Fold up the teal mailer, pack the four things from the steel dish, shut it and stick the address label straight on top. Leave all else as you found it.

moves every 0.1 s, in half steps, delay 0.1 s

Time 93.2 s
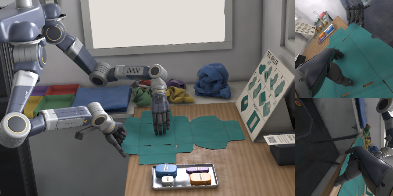C520 R459696652550587499486509599072t515488623i517606624m506543574r490540566l478539560e381639579 L494696697501600498502502600090t516506624i521402625m504401625r488401622l472402606e432653761

R534454502502500504500 Lm499499501
R542456502502502506500i496500499 Lm500501501
R552464502502502514500i495501499
R560472502500502524500i495501499 Lm501502501
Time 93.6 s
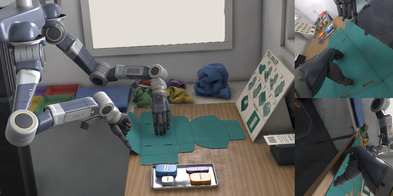C520 R465687651547588499485509598071t515488623i518605624m506543574r490540566l478539560e390637578 L494696697501600498502502600090t515505624i521402625m502399625r488401622l472402606e432653761

R564482502500504530500i495501499
R566492502500504532500i495500499 Lm502503501
R562504502500502530500 Lt498496501
R556512504500502528500 Lm502504502
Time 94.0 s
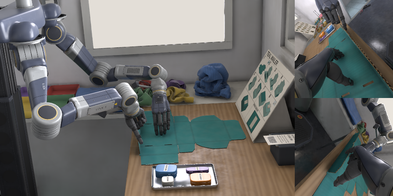C520 R475683651530595500484506598072t515488623i516606623m506543574r490540566l478539560e410632580 L494696697501600498501502600090t515506624i521402625m502399625r488401622l472402606e432653761

R546514502500504524500i497499500
R538516502500504520500 Lt497495500m502504502
R528516500500502518500e544488526 Lt499496501i500502501m501502501
R520514500498502514500 Lt499491501i500505501m501503500
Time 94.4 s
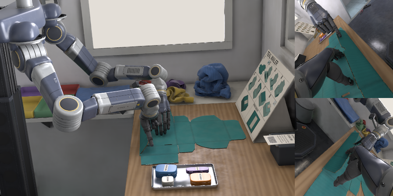C520 R485686651510600500483501599072t515488623i514606623m506543574r490540566l478539560e425630587 L494696697501600498501502600090t516505625i521402625m503399625r488401622l472402606e432653761

R506506500498502504500i498497500 Lt499486502i500507501m501505500
R492494500498502492500i498495501 Lt500484502i500506501
R470484498498504480500i498494501 Lt500485502
R450478498498502470500i499493502 Lt499487502i500504501
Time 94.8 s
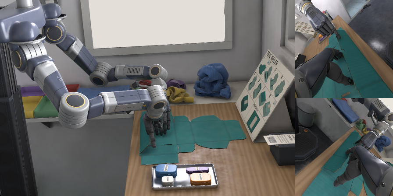C520 R487687652503600500482500598072t515488623i514606623m506543574r490540566l478539560e427629588 L494696697501600499501501600088t516505625i521405626m503398625r488401622l472402606e432653761

R438484498500502466500i500492502e408516456 Lt499488502
R434492500500502466500i500493502e400518464
R428504502500500466500i501494502e394522477 Lt499487502
R430510504500500470500i501495502e394524487 Lt500485502i500506501
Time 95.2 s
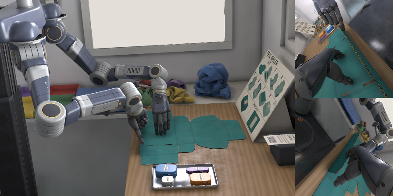C520 R475683651529596499485505599068t515488623i514598625m506543574r490540566l478539560e408633579 L494696697501600499501501600087t516504625i521404626m504399625r488401622l472402606e432652761

R456506504500500482500i501506499e434516496 Lt500483502m500506501
Ri501510498e480504500 Lt500482502i500507501
hold
Lt500483501
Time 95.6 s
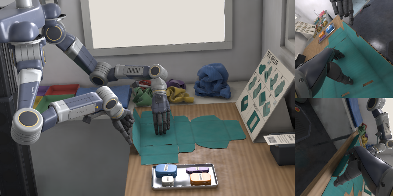C520 R466684652543590499486508599068t515488623i515599626m506543574r490540566l478539560e393636578 L494696697501600499501501600086t515503625i520405626m503400625r488401622l472402606e432652761

R500502498502500504500
R500508480508508510500i500501500
R500516460516516518500
R500520452520518522500 Lt500487501i500505500m501504500
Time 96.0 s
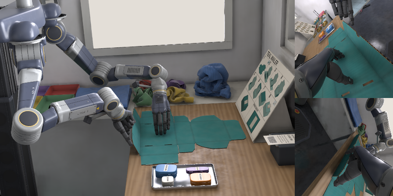C520 R466685651541591500486506599071t515488623i515605624m506543574r490540566l478539560e391636578 L494696697501600499502501600085t516502625i521405627m504400625r488401622l472402606e432652761

R502520450520518522500 Lt500489501i500504500
R502520450518518522500 Lt500491501i500502500
R502520452518518522500 Lt500493501i500501500
R502520454520518522500 Lt500495501i500499500m500502501
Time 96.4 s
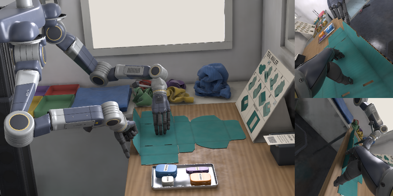C520 R465690639524596511502488599071t515488623i515604624m506543574r490540566l478539560e385639579 L494696697501600499502501600084t516502625i521405626m504401625r488401622l472402606e432652761

R508518460518516520500e502504504 Lt500497500m500501501
R530506480510510512500e530498498 Lt500498500i500498500
R552494504e554494498 Lt499499500
R558486524500502502500e562492500
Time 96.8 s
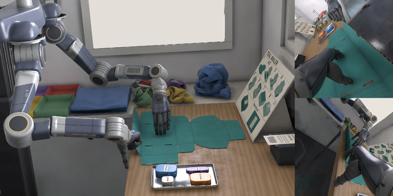C520 R468693631513597521516477596071t515488623i515604624m506543574r490540566l478539560e387640580 L494696697501600499502501600084t516503625i521406626m504402625r488401622l472402606e432652761

R554482534 Lt500499500i500498499
R544484546i499503499 Lt499499500
R532488556i499504499
R514494562 Lt499499500
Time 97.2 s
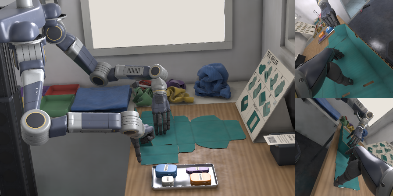C520 R479690638512597521517477596071t515488623i516603625m506543574r490540566l478539560e400639581 L494696697501600499502501600086t516504624i521403625m504403625r488401622l472402606e432652761

R496500564500500498500i499504498e514504508
R484506558e504504506
R478508548i500505498
R474510536
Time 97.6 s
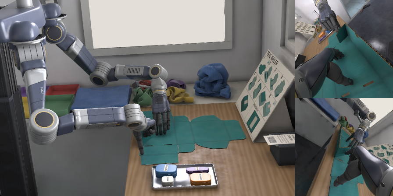C520 R480690651513597521517477596071t515488623i514603624m506543574r490540566l478539560e404639583 L494696697501600499502501600087t515504624i521403625m504402625r488401622l472402606e432652761

R476510524i501506498
R488504512
R504496500
R522490478
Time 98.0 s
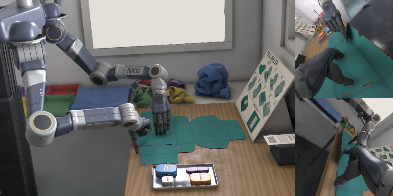C520 R476691656513597521517477596073t515488623i515608623m506543574r490540566l478539560e401641584 L494696697501600499502501600087t515504624i521403625m504402625r488401622l472402606e432652761

R532486456i501500500
R526488438e506484488
R512490434i500498501e496484486
R504494456i500498501
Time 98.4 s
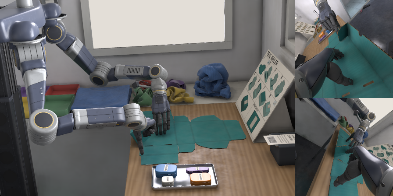C520 R481689649513597521516477596073t515488623i515609623m506543574r490540566l478539560e403639582 L494696697501600499502501600087t515504624i521403625m504402625r488401622l472402606e432652761

hold
Ri500498501
hold
hold
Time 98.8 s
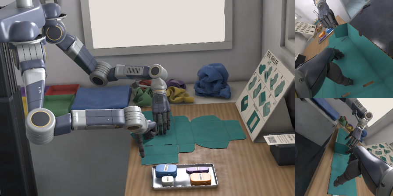C520 R481688642513597521516477596072t515488623i515606624m506543574r490540566l478539560e402638581 L494696697501600499502501600087t515504624i521403625m504402625r488401622l472402606e432652761

hold
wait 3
R534478486496498498500t500508501i500492501 L494522506
R568460474494496496500t500512501i500489501 L494524506
R584476486492498498500t500512501i500487500e580466510 L494526506
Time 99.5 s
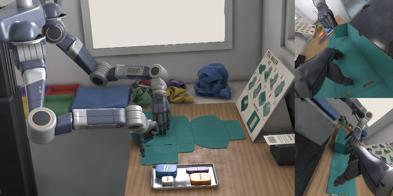C520 R484687640514597520516478596068t515490624i515603625m506543574r490540566l478539560e405637581 L494696697501600499502501600087t515504624i521403625m504402625r488401622l472402606e432652761

R590502506494502500500t500510498i499487491e586474526 L494528506
R592520520494506502500t500511491i500486484e586484542 L494528506
R590532528494506502500t501513483i501489484e584490554
R588536530496506500500t501510485i502490491e582492566
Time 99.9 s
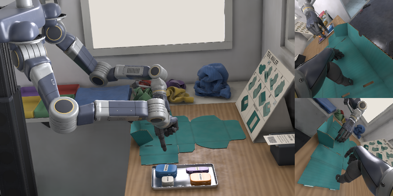C520 R504685639513598516517482597042t515506622i515582616m506543574r490540566l478539560e423631586 L494696697501600499501501600087t515505624i521403625m504403624r488401622l472402606e432652761

R582538528496508500500t501510490i501496497e574494572
R556546520t499504497i500496500e554500564
R528548516498502500500t500504499
R510542512i500498500
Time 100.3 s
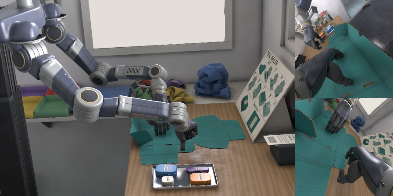C520 R520694645512598513521485597025t517519607i517574607m506543574r490540566l478539560e439629601 L494696697501600499501501600087t515505624i521403625m504403624r488401622l472402606e432653761

R502532512t501506499i501494498m500500498r500501498l501500498
R500518508t500500499i500498500m500501500r500501500l501500500
Rt500503500i500496499m500500498r500500499l501500499
Rt500499501i499504501m500500501r500500501l500500501
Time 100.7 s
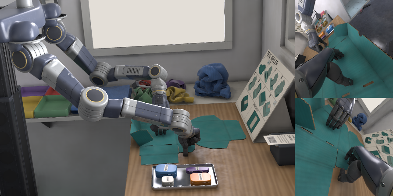C520 R522700647513598513521485597019t516522605i517569607m506544573r490541565l479539559e441631606 L494696697502600499501501600087t515505624i521403625m504403624r488401622l472402606e432653761

Rt501499502
Rt501498502r500500501
R500506506i500501500
R500508510
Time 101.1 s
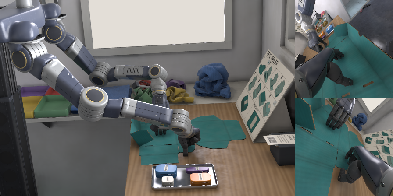C520 R522700647513598512521485597021t517522606i517573608m506544574r490540566l479539560e441631606 L494696697502600499501501600087t515505624i521403625m504403624r488401622l472402606e432653761

R498508514
R498508518t500499501
hold
hold
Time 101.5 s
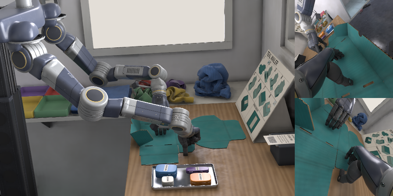C520 R522700647513598512521486597023t517520607i517573608m506544574r490540566l479539560e442631606 L494696696502600499501501600087t515505624i521403625m504403624r488401622l472402606e432653761

Rt500502501
hold
R498506514502500500500
R498496512508500498500t501504500
R498484512514498496500
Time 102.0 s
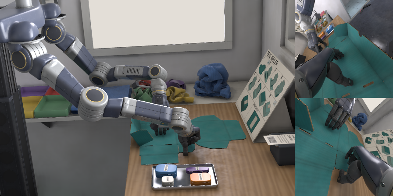C520 R522700648513598512521485597025t516518608i517573608m506544574r490540566l479539560e442631606 L494696696502600499501501600087t515505624i521403625m504403624r488401622l472402606e432653761

R498470514520498494500t501506498
R498458520524496494500
R496458524524496492500t502507497
R494460530524496492500t502508497
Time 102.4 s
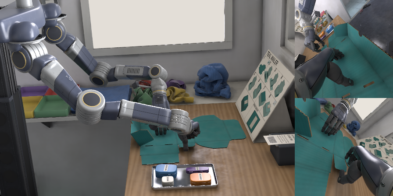C520 R522693650517595526519471594026t515518607i517573608m506544574r490540566l479539560e439633604 L494696697502600499501501600088t516506624i521403625m504404624r488401622l472402606e432653761

R492464538524496492500t502508498e488512496
R494472542524496490500t503507499
R494480544524496490500
R494486548520496492500
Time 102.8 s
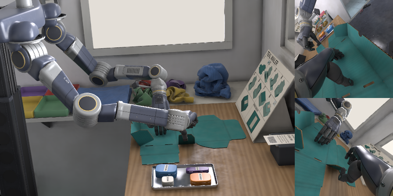C520 R522684656524587543513454588018t516525604i517573608m506544574r490540566l479539560e436635603 L494696697502600499501501600088t515506624i521403625m504404624r488401622l472402606e432653761

R494492550514498494500t503499501
R496496550508500494500t503497502
R496502548504500494500t501497502
R496508546500500494500t500497502
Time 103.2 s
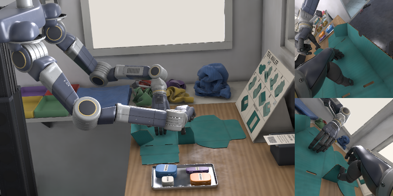C520 R521682667527582550510446583018t519525605i517573608m506544574r490540566l479539560e435639606 L494696697501600499501501600088t516505624i521402625m504403624r488401622l472402606e432653761

R498518544500500494500t499497501e502508514
R498526540500500494500t499497501
R498534532500500496500
R498538526500500496500t499498501
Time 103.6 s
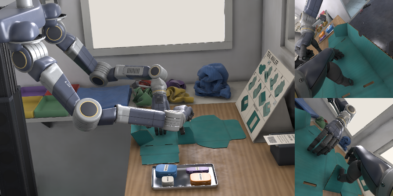C520 R521686676531581550507445583022t518521607i517573608m506544574r490540566l479539560e435642609 L494696697501600499501501600088t515505624i521403625m504403624r488401622l472402606e432653761

R498530518500500496500t499499500
R498516510
R500494498
R502474488500500502500
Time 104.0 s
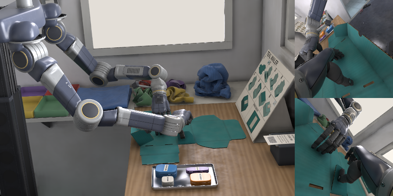C520 R521691679532580550506445583023t517520607i517573608m506544574r490540566l479539560e435644613 L494696697501600499501501600088t515505624i521403625m504403624r488401622l472402606e432653761

R504458472500500506500
R504454456500500508500
R504458440500500508500t500501500e500474464
R502468434500500506500e502474468
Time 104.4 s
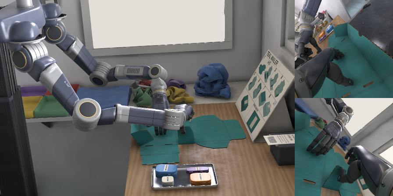C520 R521682671529581550508445583023t517520607i517573608m506544574r490540566l479539560e435642608 L494696697501600499501501600088t515506624i521403625m504403624r488401622l472402606e432653761

R502484456500500504500e500486482
R500496486e502496496
hold
hold
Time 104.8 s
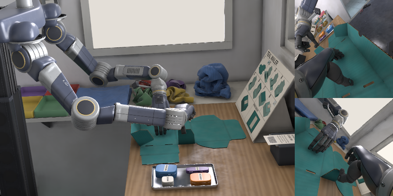C520 R521679663527582551510445583022t517521607i517573608m506544574r490540566l479539560e434638604 L494696697501600499501501600088t516506624i521403625m504404624r488401622l472402606e432653761

hold
hold
hold
R488494484488496508500
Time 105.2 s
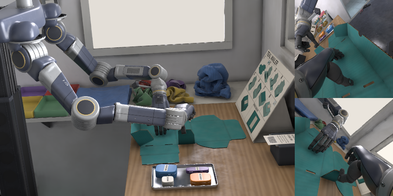C520 R521679663527582550510446583022t517521607i517573608m506544574r490540566l479539560e434638604 L494696697501600499501501600088t516506624i521403625m504404624r488401622l472402606e432653761

R476488464476490514500
R466490452472490516500
R456498448474494518500
R448512442478500516500e468482452
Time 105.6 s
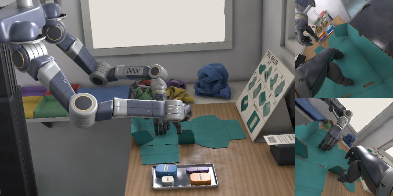C520 R514678654516592537510461592022t517521607i517573608m506544574r490540566l479539560e434633598 L494696697501600499501501600088t516506624i521403625m504404624r488401622l472402606e432653761

R442524436480508512500
R440532434484512510500
R440534436486512510500
R440534440484512510500
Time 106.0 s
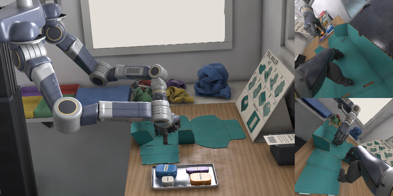C520 R503682641510596525517474595022t517521607i517573608m506544574r490540566l479539560e423632587 L494696697502600499501501600088t515506624i521403625m504404624r488401622l472402606e432653761

R442532444484512510500e444498468
R454538452488508508500e458500478
R468544462492506506500e472508492
R484550480e488514504
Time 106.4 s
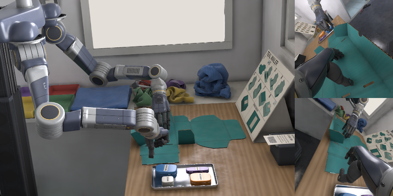C520 R490690628505599514527485595022t517521607i517573608m506544574r490540566l479539560e410633581 L494696697502600499501501600088t515506624i521403625m504404624r488401622l472402606e432653761

R500546492
R510532504
R516512508498500500500
R518502510
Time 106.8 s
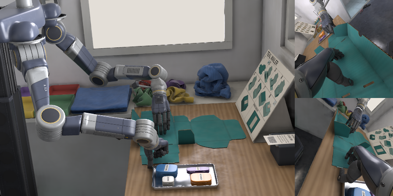C520 R489700625504599512528487595022t517521607i517573608m506544574r490540566l479539560e410637583 L494696697501600499501501600088t515506624i521403625m504404624r488401622l472402606e432653761

R518500510t499500499
R518500508
R518500508
hold
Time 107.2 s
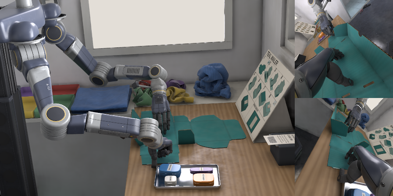C520 R493700627504599512528488595023t517521606i517573608m506544574r490540566l479539560e413636584 L494696697502600499501501600088t515506624i521403625m504404624r488401622l472402606e432653761

R504500502t499501500
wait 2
R500502506
R500504508
R500504512
R498504518t499502500
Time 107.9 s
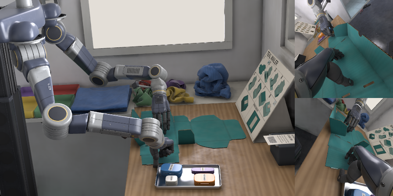C520 R494700627504599511529488595023t517520606i517573608m506544574r490540566l479539560e415636585 L494696697502600499501501600088t515506624i521403625m504404624r488401622l472402606e432653761

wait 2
Rt500504499
hold
R500504514
R500492512508500500500t501505499
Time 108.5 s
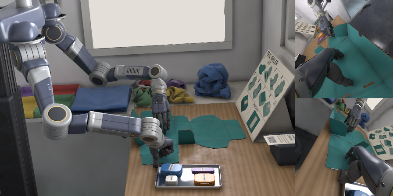C520 R494700628504599511528488595024t515519607i517573608m506544574r490540566l479539560e415636585 L494696696502600499501501600088t515506624i521403625m504404624r488401622l472402606e432653761

R500480512514500498500
R498468514518498496500t502506498
R498462520518492496500t502507498
R496464526520486496500t502508497e508498502
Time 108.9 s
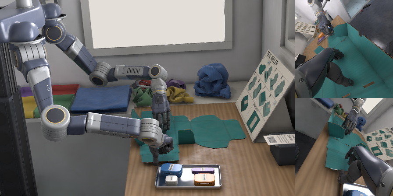C520 R494696628506598519528480594025t515518607i517573608m506544574r490540566l479539560e413637585 L494696697501600499501501600088t516506624i521403625m504404624r488401622l472402606e432653761

R494468528520482496500
R492472532520478498500t502508498
R494476536520478498500
R494482540516476500500t503507499
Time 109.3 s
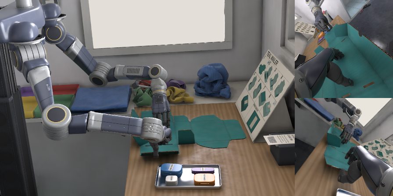C520 R493688631506594533515467593022t516521605i517573608m506544574r490540566l479539560e415636585 L494696697502600499501501600088t515506624i521403625m504404624r488401622l472402606e432653761

R492486544512476500500
R494492548508482500500t502504501
R494498544504488502500t502500502
R494498520498492502500t502497503
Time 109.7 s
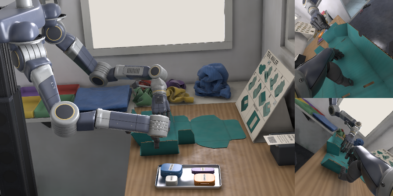C520 R492683638502591541501459591016t516527603i517573608m506544574r490540566l479539560e421636589 L494696697501600499501501600088t515506624i521403625m504404624r488401622l472402606e432653761

R498502488496498502500t502495504e504488494
R500512458492500500500t502494503e502484490
R500528440488500500500t501494503e504488494
R500554444490500502500t500495502e508498506
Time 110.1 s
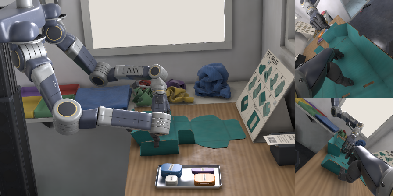C520 R492683637500592539498461592018t518525606i517573608m506544574r490540566l479539560e423634588 L494696697502600499501501600088t515506624i521403625m504403624r488401622l472402606e432653761

R500566458e514506516
R500544478498500500500t499500499
Rt499501499
hold
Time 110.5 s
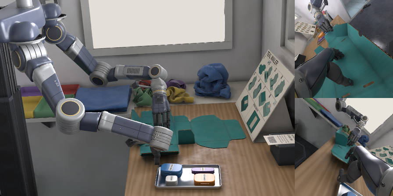C520 R492694627499594535498465594023t518520607i517573608m506544574r490540566l479539560e425634590 L494696697501600499501501600088t516506624i521403625m504404624r488401622l472402606e432653761

hold
R516496520504500500500t499500499
R530492540508500500500
R522494548510500500500t499500500
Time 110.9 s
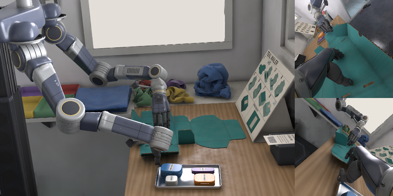C520 R493694629499593536498464593022t517521606i517573608m506544574r490540566l479539560e426634591 L494696697502600499501501600088t515506624i521403625m504404624r488401622l472402606e432653761

R506496548510500500500
R500482540514500500500
R498466534516500500500
R498458534516500500500
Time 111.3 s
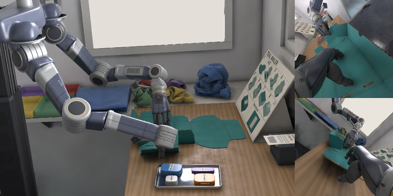C520 R496692638499590544498456590022t516521606i517573608m506544574r490540566l479539560e428636595 L494696697501600499501501600088t516506624i521403625m504404624r488401622l472402606e432653761

R498460538516500502500e496502498
R498460544516500502500e498502500
R498460554518500500500t500503499
R496462566522500500500t500506498
